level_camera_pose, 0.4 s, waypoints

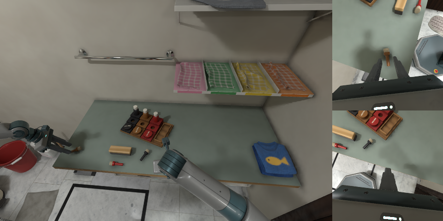R -2 687 313, -3 93 37, 100 0 7, 0. L -603 785 486, 41 90 15, 35 0 -94, 43. Base. Camera 834, -2 71 71, 100 3 0
R499672328497593537600500507000 L349696371541590515535500406043 B500500500

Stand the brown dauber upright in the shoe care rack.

L350704372541590515535500406043
